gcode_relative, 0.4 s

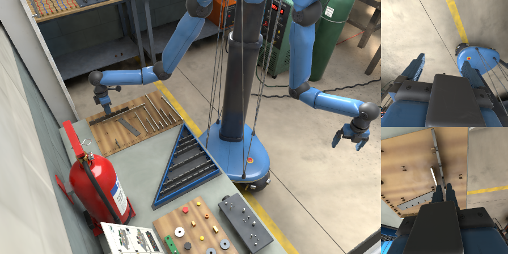R 251 -690 57, 0 0 -100, -76 -65 0, 13. L 343 503 111, 0 0 -100, 0 -100 0, 94. Base. Camera 1222 -51 1154, -64 -12 -76, -17 99 -2

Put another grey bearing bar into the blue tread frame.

T1 G91 G1 X1.0 Y-0.5 Z-16.3 A0.0 B0.0 C-0.5 S12.7
